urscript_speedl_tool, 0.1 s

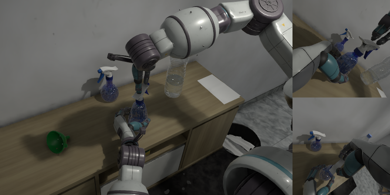R 27 649 779, 1 100 0, 22 0 98, 42, tips 21 27 153, 34 89 154, 9 89 154. L 20 819 771, 50 30 81, 85 0 -53, 74, tips 22 -9 154, 30 -101 155, 6 -107 155. Camera 889, 5 68 74, 100 -7 0

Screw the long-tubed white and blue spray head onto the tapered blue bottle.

speedl(in_tool([0.003, -0.003, 0.000, -0.02, 0.01, -1.97]), a=5) # right
rq_move(165) # right
set_thumb([0.000, 0.000, 0.000]) # right
set_index([0.000, 0.000, 0.000]) # right
set_middle([0.000, 0.000, 0.000]) # right
speedl(in_tool([0.000, 0.000, -0.001, 0.00, 0.00, 0.00]), a=5) # left
rq_move(128) # left
set_thumb([0.000, 0.000, 0.000]) # left
set_index([0.000, 0.000, 0.000]) # left
set_middle([0.000, 0.000, 0.000]) # left
